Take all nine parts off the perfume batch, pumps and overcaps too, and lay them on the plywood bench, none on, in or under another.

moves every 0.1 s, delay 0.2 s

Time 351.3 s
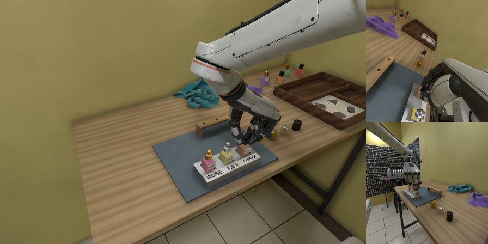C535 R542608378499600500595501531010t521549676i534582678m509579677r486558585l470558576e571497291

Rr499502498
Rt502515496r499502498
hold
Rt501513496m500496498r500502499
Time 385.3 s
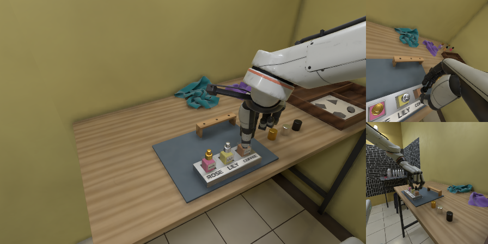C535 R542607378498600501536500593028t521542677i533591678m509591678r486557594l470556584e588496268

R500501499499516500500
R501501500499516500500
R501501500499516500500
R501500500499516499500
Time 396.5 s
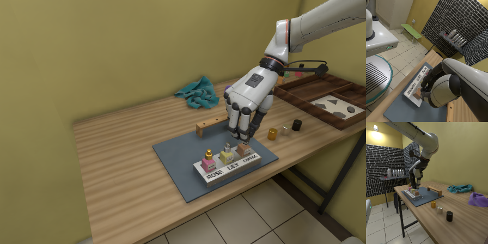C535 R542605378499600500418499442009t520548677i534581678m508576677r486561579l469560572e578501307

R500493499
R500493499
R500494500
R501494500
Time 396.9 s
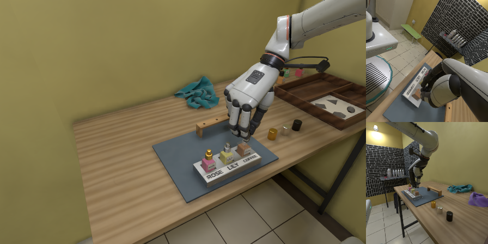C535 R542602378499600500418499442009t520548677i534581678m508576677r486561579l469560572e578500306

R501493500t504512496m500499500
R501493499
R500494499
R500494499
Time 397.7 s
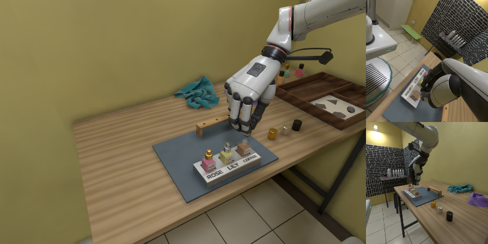C535 R542597378499600500418499442009t521548676i534581678m508576678r486561579l469560572e578500304

R501494500
R501493500
R501493500
R501494499
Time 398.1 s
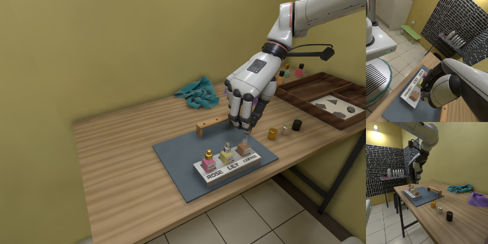C535 R542595378499600500418499442009t521548676i534581678m508576678r486561579l469560572e578499304

R501494499
R500494499
R500494500
R500494500
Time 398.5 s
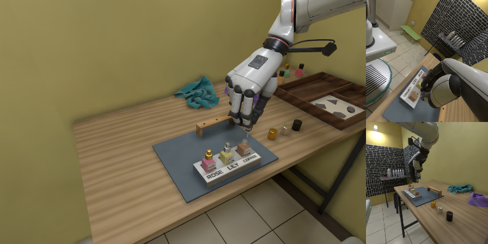C535 R542592378499600500418499442009t521548676i534581678m508576678r486561579l469560572e578499303

R500494500
R500493500
R501494499
R501497499
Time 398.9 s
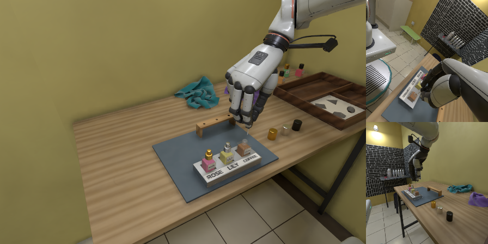C535 R542590378499600500418499442009t521548676i534581678m508576678r486561579l469560572e579499303

hold
hold
hold
R493498499500501500500
R485496498500503500500
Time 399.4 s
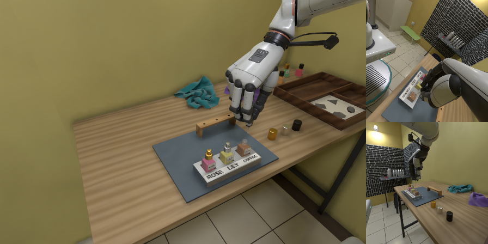C535 R542589378499600500418499442009t521548676i534581678m508576678r486561579l469560572e579499302

R477493498500504499500
R471492499500505500500i497488496
R467492499500506500500t504514496i497487495m500498499
R468493498501507500500t504516496m500497499
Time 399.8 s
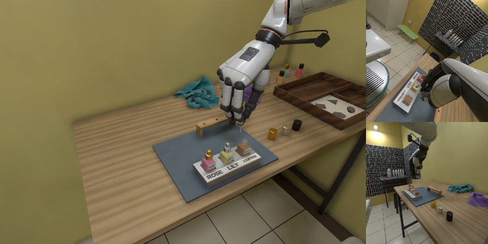C535 R532587378500600499415500447009t521548676i534581678m508576678r486561579l469560572e577499302

R468492498501507501500t504517495i497486494
R469492498501506501500i497486495
R469495499502506502500
R469497499504506503500
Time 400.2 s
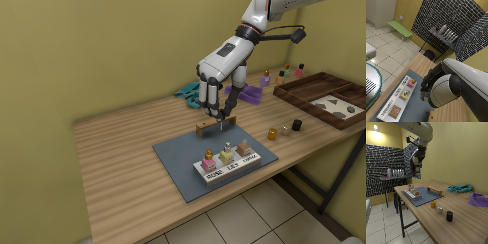C535 R520584378502600499411501454008t521549676i534581678m508575678r486561579l469560572e575499301

R469499499507506503500
R468501499509506503500
R468501500510506504500
R468502501510506504500
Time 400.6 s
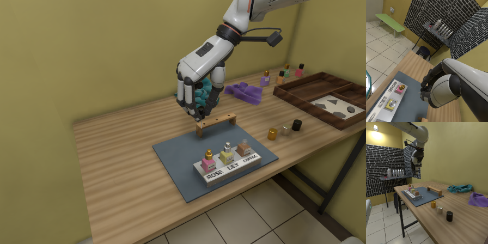C535 R506584378500600505407502463008t521549676i534581678m508575678r486561579l469560572e573498299

R468502502509506504500
R468502502509506504500
R468502501510506504500
R468502501510506504500
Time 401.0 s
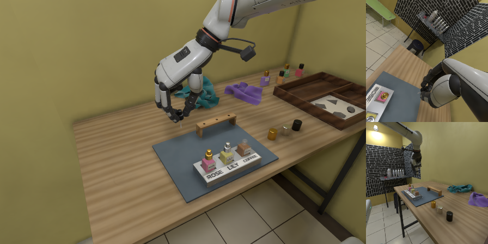C535 R491585380498598517404503472008t521549676i534581678m508575678r486561579l469560572e572498295

R468502501510506504500
R468501501510505503500
R467501501510505503500
R468502502509505504500
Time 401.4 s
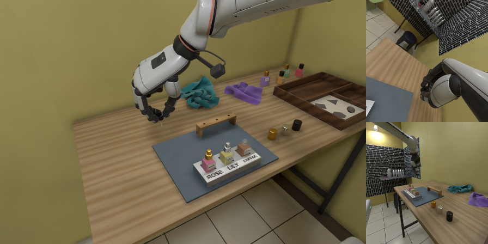C535 R476586382497595530402503481008t521549676i534581678m508575678r486561579l469560572e570497293

R469504502509505504500
R470506503510506503500
R472510505511506503500
R475512507512505502500
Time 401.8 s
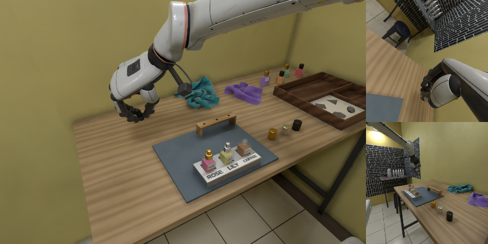C535 R462588384498591542401502490008t521549676i534581678m508575678r486561579l469560572e566498293

R481513508512504501500t504516495i496485494
R485512509511503501500
R488512509510502501500
R491510507508502501500
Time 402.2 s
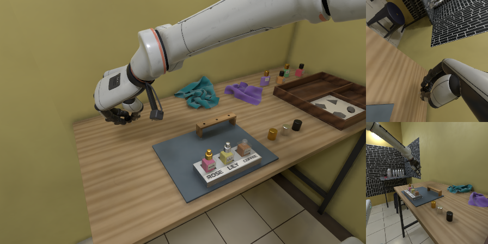C535 R452593388501583556400503498008t521549676i534581678m508575678r486561579l469560572e560500295

R493508505506502501500
R495506504505502501500
R495506504505501500500t503514496i497487495m500499499
R495507504505501500500t503515496i497486495m500498499
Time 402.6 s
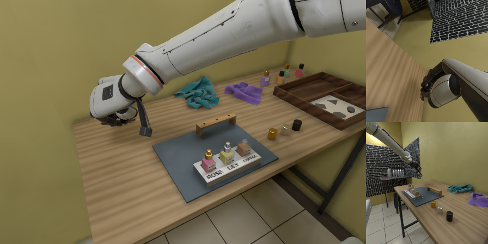C535 R447597392503577563400502502008t521549676i534581678m508575678r486561579l469560572e555502297

R494506505505501500500t503514496
R494507505505502500500t503513496i498488495m500499499
R493506506505502500500t503512497i498488496
R493506505505502501500t503513496
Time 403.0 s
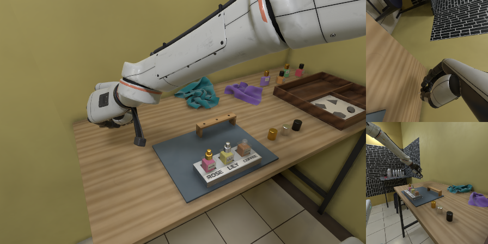C535 R444601394505573568400503504009t521548676i533581678m508575678r486561579l469560572e552503298

R493506505506502501500t503512497
R492506506506502500500t503514496i497487495m500498499
R489511507508503500500t503515496i497486495m500497499
R487516508510504500500t503516496
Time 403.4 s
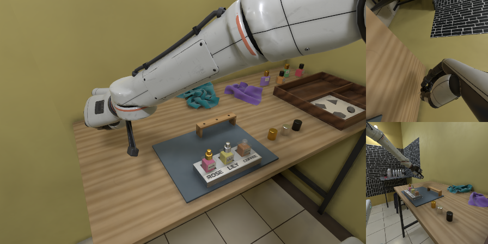C535 R441604397507568573400502508009t521548676i534581678m508576677r486561579l469560572e547506300

R488521507509503500500t504516495
R492524504
R497525501
R500519500
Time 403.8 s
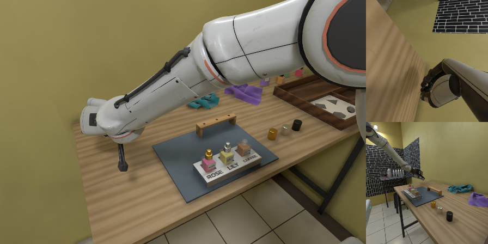C535 R436611401512559580401501513008t521549676i534581678m508576677r486561579l469560572e538511303

R501510500501499501500t503513496i497487495m500498499
Rt502510497i497489496m500499499
R502500500
hold
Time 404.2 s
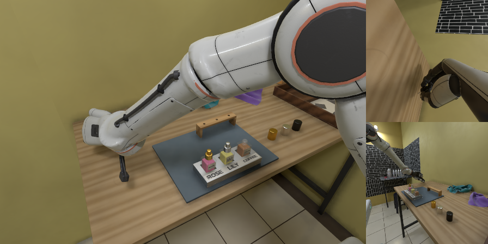C535 R435619401511558581401501513008t521549676i534581678m508576677r486561579l469560572e534515305

Rt503511497
hold
hold
R501498500
hold
R502498500
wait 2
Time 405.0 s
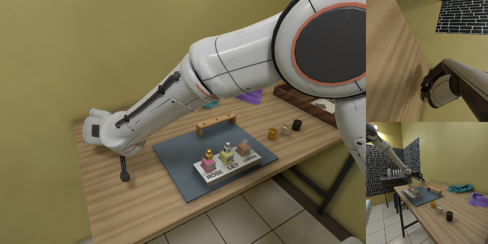C535 R435619401511558581401501512009t521548676i534581678m508576677r486561579l469560572e534515305

Rt502510498i498491497m501500500
R501499500t502508498i499492497
R501500500t502507499i499494498
R501501500t501506498m500501500r499500500
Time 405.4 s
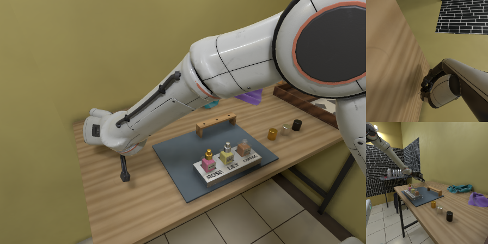C535 R435619401511558581401501512009t521548676i534581678m509576677r486561579l469560572e534515305

R501501500t501505499i498495499r499499501l501499501
R501501500r500499502l501499502
R501501500t501504499i499495498r500499503l501499503
R501501499i499495498m500500501
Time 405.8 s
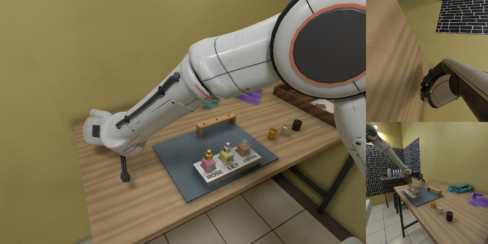C535 R435620402511558581401501512010t521548677i534582679m509577677r485561580l469559572e533515306

R501501499t501503499r500499502l501499502
R502502499r500499502l501499502
R502502500
Ri499496499m500501500r500500501
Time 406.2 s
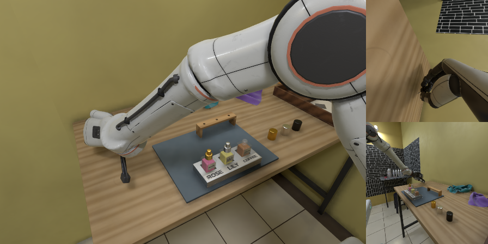C535 R435620402511558581401501512010t521548677i534582678m509577678r486560583l469558575e533516306

R501500499
R501501498
R500501498
R501501498
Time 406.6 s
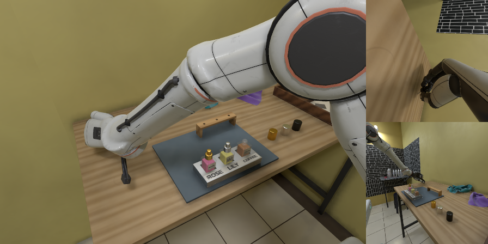C535 R435621402511558581401501513011t521547676i534582679m509577678r486559585l470557577e533516306

R501501498
R501501498
R501501498
hold
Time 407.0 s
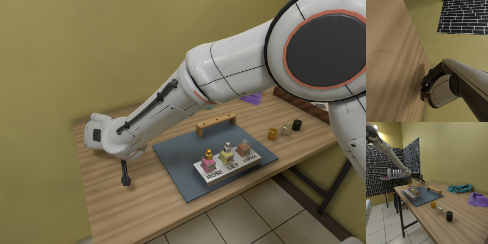C535 R435622401511558581401501512011t521548676i534582679m509577678r486559585l470557577e532516306

R501501499
R501501499
R501501498
hold
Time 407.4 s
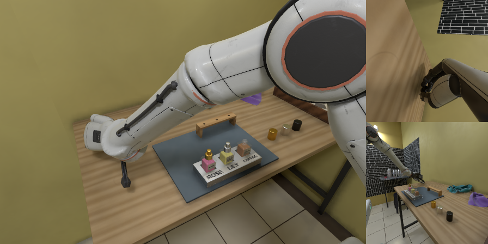C535 R435623400511558581401501512011t521548676i534583679m509576677r486559585l470557577e532516306

R501500499
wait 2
Rt501502499i500498499
Rt500501500i500501500m500500501
Rt500499500m500501500
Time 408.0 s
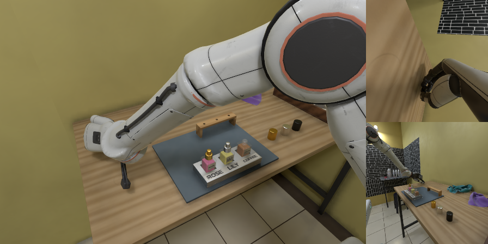C535 R435624400510558581401501513011t521547676i534582679m509576677r486559585l470557577e532517306

R501499499t500498500i500502500m500502500
Rt500498500i500503500m500504500
hold
hold
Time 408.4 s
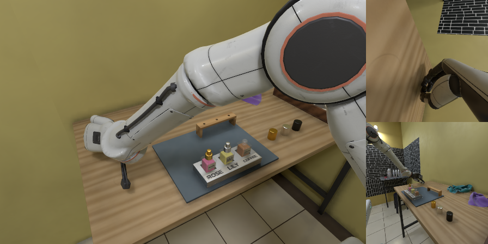C535 R435624400511558581401501512014t521545677i534583678m509578677r486559585l470557577e532517306

Rt500501500i500502501
Rt501500500i500504501m500502500
Rt500501500i500505501
Ri501504500m500501500
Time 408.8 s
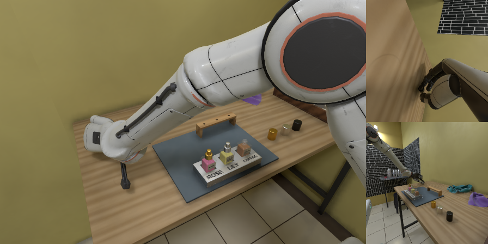C535 R435624400510558581401501512017t521545677i534585679m509580678r486559585l470557577e532517306

hold
Rt500498500i500505499m500505500r500499502l500499502
Ri500504499m500507500r500498504l501498504
Rt500499500i500502499r500498507l501498504
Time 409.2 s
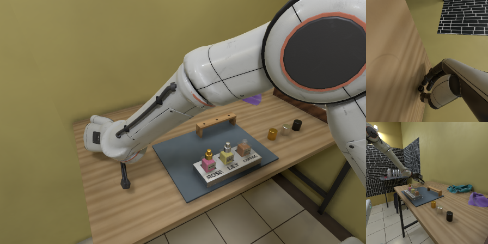C535 R435624400510558581401501512019t521545677i534589679m509582678r486559585l470557577e532517306

Ri500498500l501499503
Rt501498500i500499500m500503500l500500503
R501498500i500499500r500500502
Rt500497500i500501500m500504500l500500502
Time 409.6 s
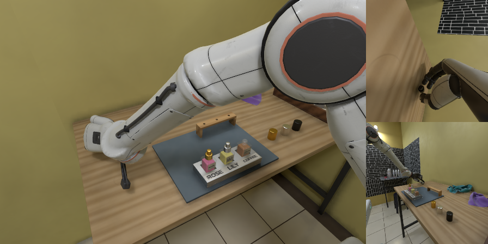C535 R435624400511558581401501512025t521544677i534591678m509589678r486557592l470555582e532517306

Rt500498500
Rt500497500i500503500m500503500
hold
hold
hold
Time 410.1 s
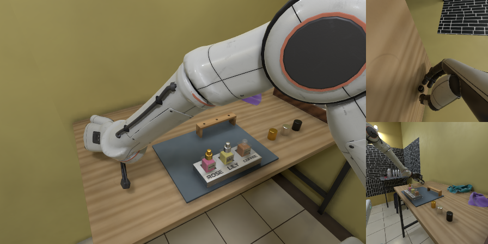C535 R435624400511558581401501512033t521539677i534593678m509594678r486557593l469555584e532517306

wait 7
R501491500
R501483500
R502475500
R503471500500501500500
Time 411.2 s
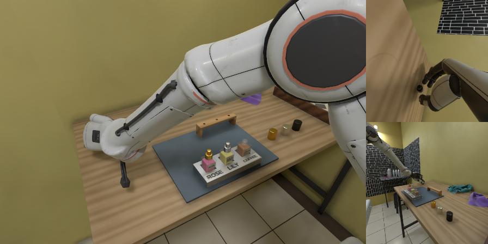C535 R435620400510558581401501512034t521539677i534594678m509594678r486557593l469555584e533515305

R503470500499504501500
R504476499497507502500
R505482499495510503500
R507485499494514504500
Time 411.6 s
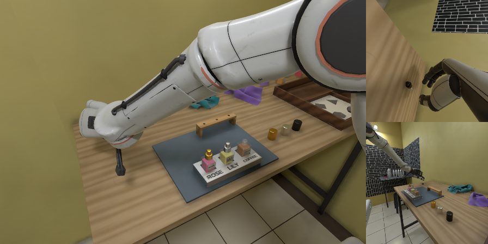C535 R436610400513559580401500516034t521539677i534594678m509594678r486557593l469555584e536512303

R508487498494515504500
R508489498494515505500
R509489498494516505500
R510489497494516504500
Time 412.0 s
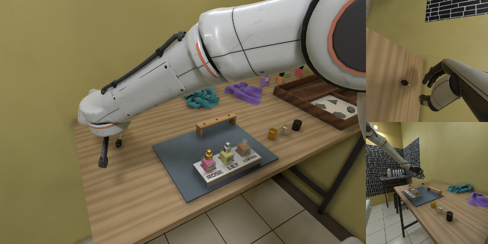C535 R439605399524567570407496536034t521539677i534594678m509594678r486557593l469555584e537511301

R510489497494515504500
R509489498493515505500
R510489499493516505500
R510489499494516504500
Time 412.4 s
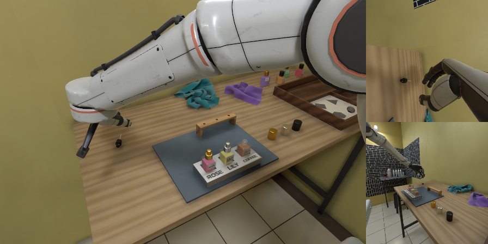C535 R443601397533576557418494557034t521539677i534594678m509594678r486557593l469555584e537511300

R510489499494515504500
R510489499494515504500
R511488499494516504500
R511489499494515505500
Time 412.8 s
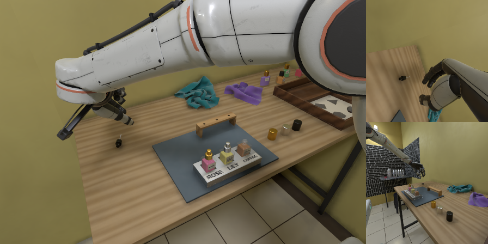C535 R448597396538583540434495575034t521539677i534594678m509594678r486557593l469555584e536512301

R512490499493515505500
R514491499494515504500
R515493498497516504500
R516495496500516505500
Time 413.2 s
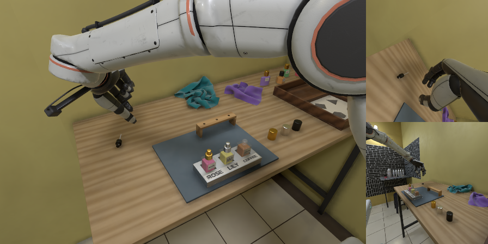C535 R452594394539589522453499588034t521539677i534594678m509594678r486557593l469555584e535513303

R518496496501516506500
R519497496501516506500
R519497495501516505500
R520497495501516505500
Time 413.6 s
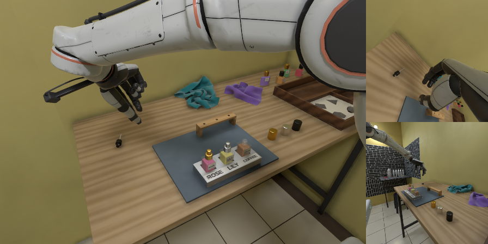C535 R459592392534593512476496597034t521539677i534594678m509594678r486557593l469555584e537512302

R520496496501516505500
R521495496501516505500
R520496496501516505500
R521497495501516505500
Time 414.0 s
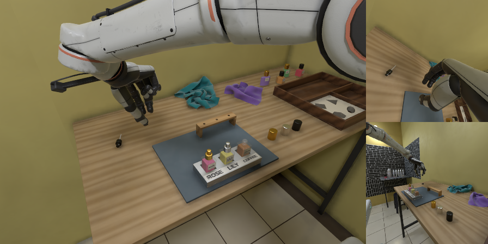C535 R466591390528596506500494600034t521539677i534594678m509594678r486557593l469555584e540509301

R521497495501516506500
R521497495501516506500
R520497495501516505500
R520497494501516505500
